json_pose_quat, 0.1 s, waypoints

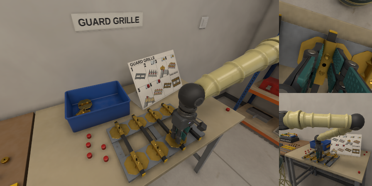R 340 -470 62, 0 0 -100, 61 79 0, 20. Base. Camera 374 -73 555, 30 -75 -58, -92 -38 1
{"arm": {"position": [0.340, -0.470, 0.062], "rotation": [0.000, -0.324, -0.946, 0.000], "gripper": 0.020}, "base": [0.000, 0.000, 0.000]}

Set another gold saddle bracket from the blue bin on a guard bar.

{"arm": {"position": [0.341, -0.469, 0.063], "gripper": 0.000}}
